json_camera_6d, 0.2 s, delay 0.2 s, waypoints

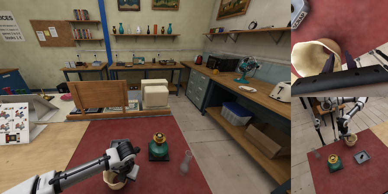R -98 404 518, -10 85 53, 94 25 -22, 32. Base. Camera 1498, 0 -87 -49
{"arm": {"position": [-0.098, 0.404, 0.518], "rotation": [0.312, -0.474, 0.823, 0.945, 0.247, -0.216], "gripper": 0.032}, "base": [0.000, 0.000, 0.000]}

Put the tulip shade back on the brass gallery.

{"arm": {"position": [-0.098, 0.413, 0.522], "rotation": [0.312, -0.482, 0.819, 0.944, 0.251, -0.212], "gripper": 0.032}, "base": [0.000, 0.000, 0.000]}
